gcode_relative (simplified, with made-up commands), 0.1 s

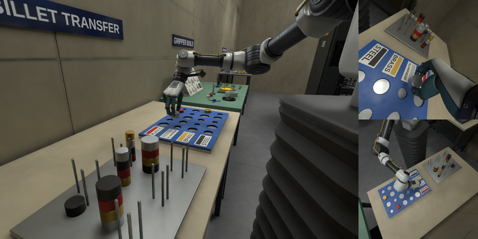R 384 -498 92, 0 1 -100, 49 87 1, 32, tips 15 23 124, 24 70 125, 6 70 125, -10 43 56, -22 41 51. Base. Camera 368 284 339, 0 -94 -34, -100 -1 3

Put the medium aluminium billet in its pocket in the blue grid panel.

G91 G1 X-8.7 Y-20.5 Z-7.0 A-0.1 B0.1 C-0.7 S16.4
